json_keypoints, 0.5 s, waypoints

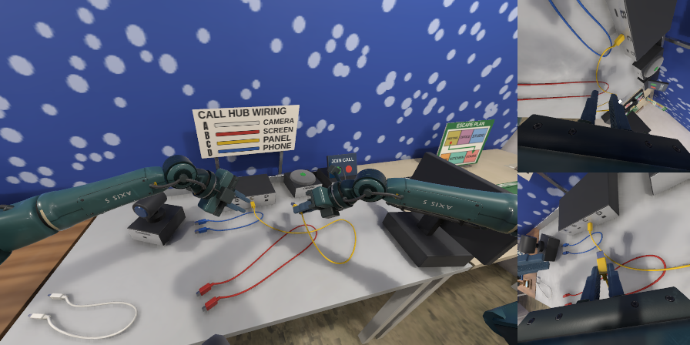R 474 -223 123, 47 51 -72, 18 -85 -49, 14. L 500 -52 155, 17 -65 -74, 54 -56 63, 21. Base. Camera 117 -18 505, 83 -17 -53, -20 -98 0
{"right": {"points": [418.1, -284.5, 209.7, 471.4, -208.5, 131.7, 477.6, -237.2, 115.2]}, "left": {"points": [478.7, 26.5, 243.8, 510.6, -63.3, 168.1, 488.6, -40.3, 142.6]}, "base": [0.0, 0.0, 0.000]}

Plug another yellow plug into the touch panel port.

{"right": {"points": [456.7, -401.1, 192.5, 519.9, -360.1, 98.6, 521.9, -379.4, 93.7]}, "left": {"points": [498.1, 54.7, 248.9, 537.9, 1.8, 146.8, 502.0, 15.8, 133.6]}}
